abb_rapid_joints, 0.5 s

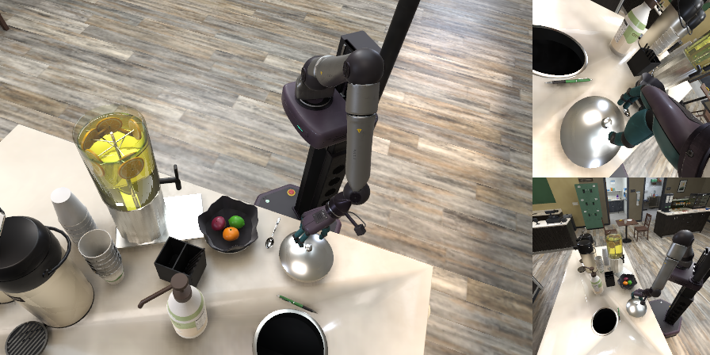R joints -76 49 0 101 -61 43 134, 277 431 141, 0 0 -100, 99 -12 0, 57, tips 15 11 125, 24 83 125, 6 83 125, -10 41 66, -21 39 60. Torso joints 905. Camera 735 869 1282, -30 -51 -81, -90 43 7
MoveAbsJ [-76.2,48.6,0.3,101.4,-61.1,43.3,134.1], vmax, fine, tool0;
g_MoveTo 56.8;
Set_thumb [14.9,11.0,124.5];
Set_index [23.6,82.8,125.4];
Set_middle [6.4,82.8,125.4];
Set_ring [-9.7,40.5,66.0];
Set_little [-21.2,39.4,59.6];
Set_torso [905.0];

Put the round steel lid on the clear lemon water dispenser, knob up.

MoveAbsJ [-77.5,53.3,-1.2,100.0,-63.0,41.0,137.9], vmax, fine, tool0;
g_MoveTo 38.9;
Set_thumb [15.2,20.0,124.4];
Set_index [23.6,74.5,125.0];
Set_middle [6.3,73.8,125.5];
Set_ring [-9.7,40.0,66.3];
Set_little [-21.2,38.4,59.6];
